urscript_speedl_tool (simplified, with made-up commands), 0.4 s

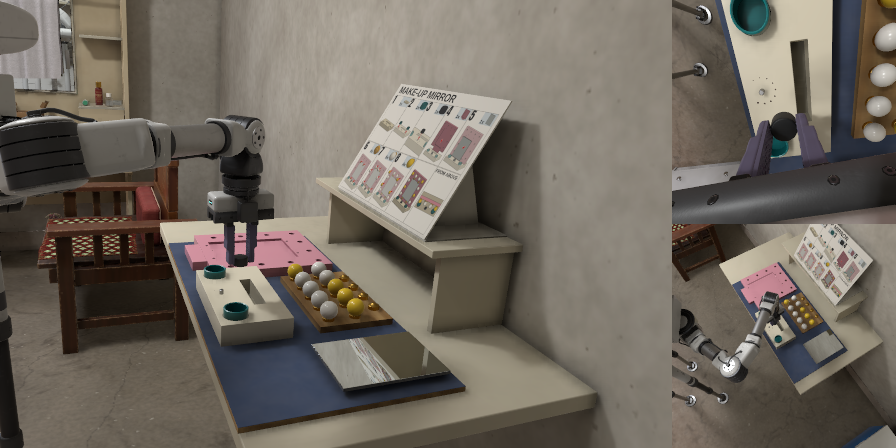R -150 369 991, 1 100 0, 88 -1 47, 27. Base. Camera 501, 2 28 96, 100 -7 0

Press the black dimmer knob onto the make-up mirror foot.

speedl(in_tool([0.050, -0.052, 0.106, 0.00, 0.00, 0.00]), a=5)
rq_move(217)
set_base([0.000, 0.000, 0.000])
